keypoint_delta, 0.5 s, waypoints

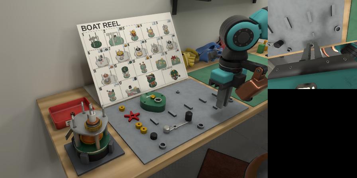R 277 368 551, 0 100 0, 85 0 53, 13. Camera 409, -1 49 87, 100 2 0

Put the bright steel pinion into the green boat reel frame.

R478372496502500508499500495
